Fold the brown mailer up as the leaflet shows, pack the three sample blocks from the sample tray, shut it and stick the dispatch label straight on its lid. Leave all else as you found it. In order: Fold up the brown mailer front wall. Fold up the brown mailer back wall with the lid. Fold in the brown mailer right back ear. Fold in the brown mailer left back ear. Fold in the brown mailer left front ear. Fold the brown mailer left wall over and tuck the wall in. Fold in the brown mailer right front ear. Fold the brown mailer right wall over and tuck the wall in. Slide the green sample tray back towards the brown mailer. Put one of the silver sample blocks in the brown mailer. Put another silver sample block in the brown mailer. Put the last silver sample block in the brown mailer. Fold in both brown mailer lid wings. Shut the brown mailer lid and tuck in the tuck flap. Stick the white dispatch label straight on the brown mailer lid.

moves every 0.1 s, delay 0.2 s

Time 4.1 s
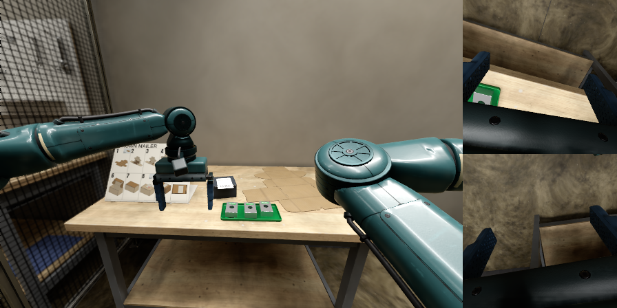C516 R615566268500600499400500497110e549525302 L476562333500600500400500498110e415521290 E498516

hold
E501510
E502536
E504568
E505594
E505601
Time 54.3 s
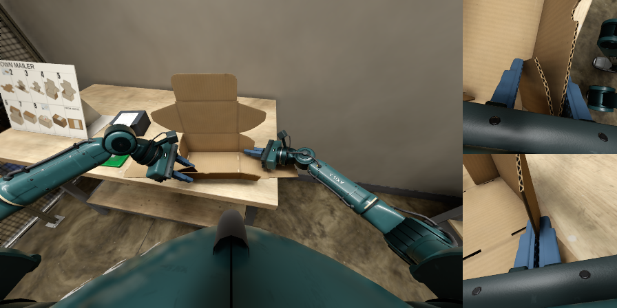C547 R518612356413525542542494591002e604593267 L473603322558581514501516401030e385569266 E500547

L501502505497501500500
L500502504497500500500
L500502501497500500500
hold
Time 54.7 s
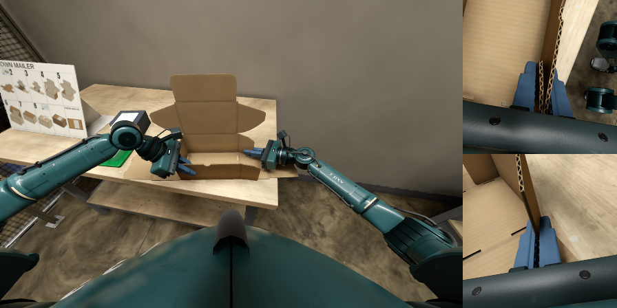C547 R518612355412525541540494591002e604593268 L474603324558581511501513401011e387570269 E500547

L500502500499501500497
L500502500499501500497
L500502500499501500497
L500502500500500500497
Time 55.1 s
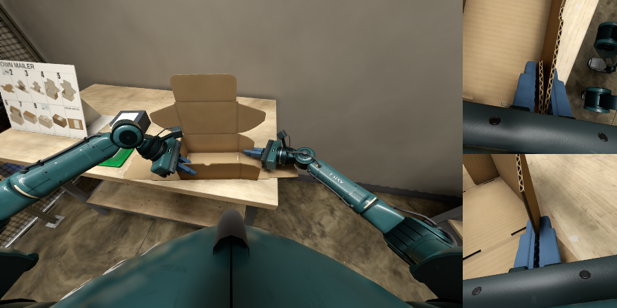C547 R518612355412525541540494591002e604593268 L474603325558581510501511401011e387570269 E500547

L500502500500500500497
L500502500499501500497
L500502500499501501497
hold
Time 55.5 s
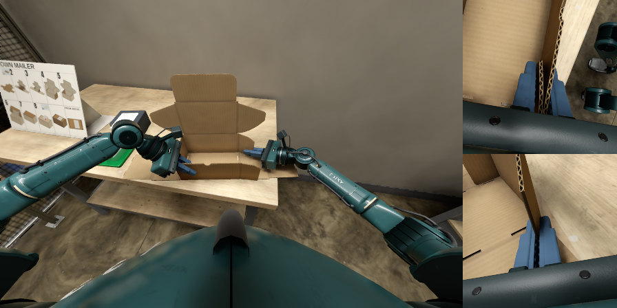C547 R518612355412525541540494591002e604593268 L474603325558581510501511401011e387570269 E500547

hold
L501502500500501500540
L501500501500501500540
L498489502499500501540
L495477501499500501540
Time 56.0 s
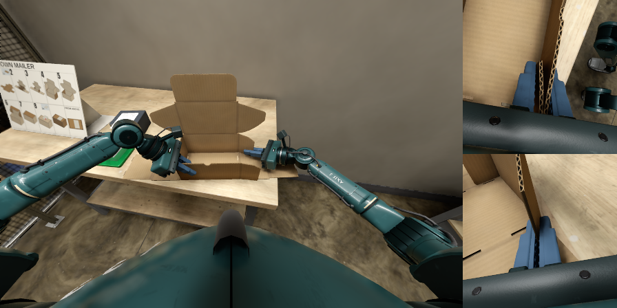C547 R518612355412525541540494591002e604593268 L474603325558581510501511401021e387570269 E500547

L493471500500500500540
L490471501500500500540
L481478504498500500538
L470486508497500500500
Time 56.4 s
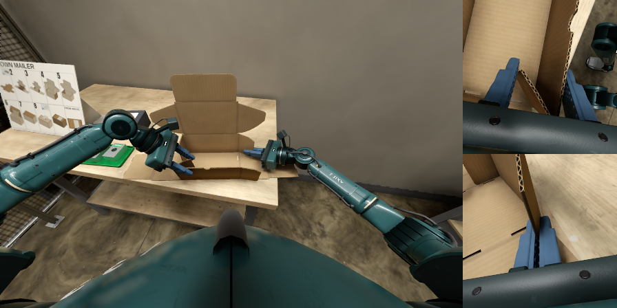C547 R518612355412526541541494591002e604593268 L472595325557581510501511401052e386567270 E500547

L460494511496500500500
L453498514496500500500
L451501514496500500500
R501506500501500501500 L451502513496500500500
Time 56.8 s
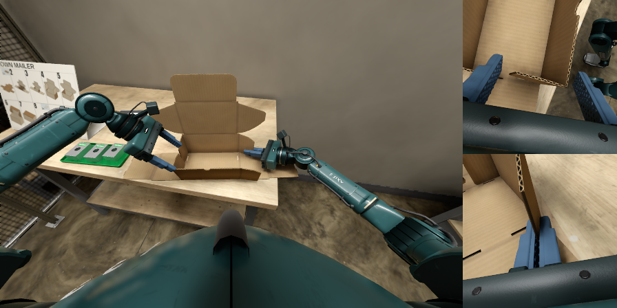C547 R518612355412526541540494591002e604593268 L457588328557582506501507400090e382561266 E500547

R501505500501500503500 L451506510496500501500
R502503500501500505500 L452511507
R502502500502500506500 L453516503499500502500
R502501500502500507500 L453520500499500503500
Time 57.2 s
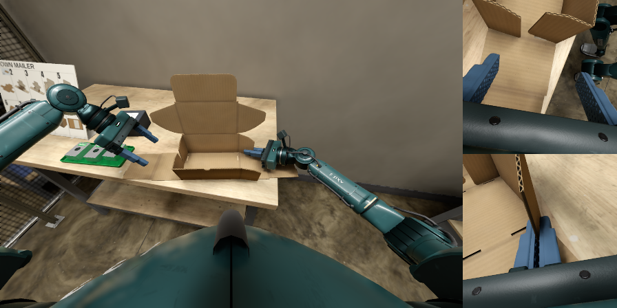C547 R518612355412525540540495591002e604593267 L436589333557582502501501400090e379559262 E500547

R502501500502500508500 L453522499
R502501500501501507500 L453522498500500502500
R502503500501501505500 L453522498500500503500
L457520498500500503500
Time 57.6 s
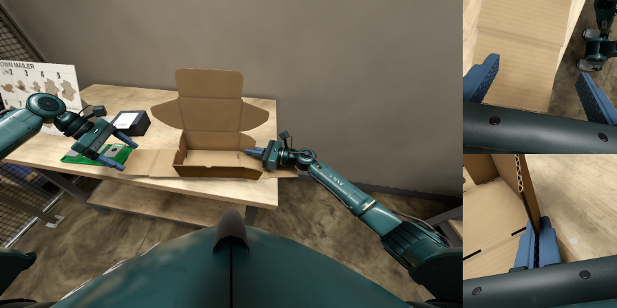C547 R518610355410518540541497591002e602595266 L415598333556583501501500400090e377558257 E500547

L474513499
L491505500
hold
hold
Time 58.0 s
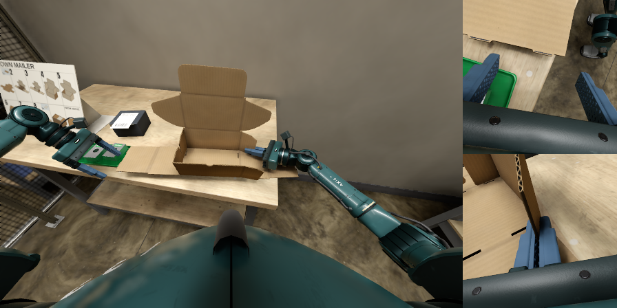C547 R518610355410517541541498591002e602596265 L401604332554584501501501400090e377558256 E500547

hold
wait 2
L501499501
hold
hold
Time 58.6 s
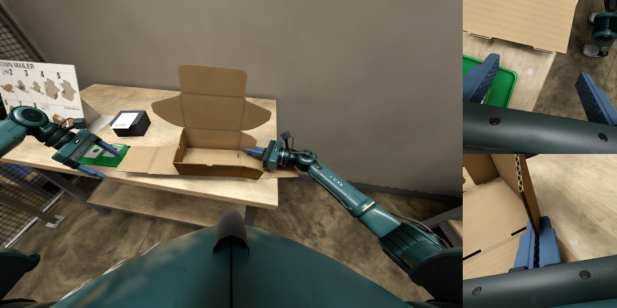C547 R518610355410517541541498591002e602596265 L401604332553585501501501400090e376558256 E500547

L500501501
L502503501e499496500
L510512500
L518521500
L521521500
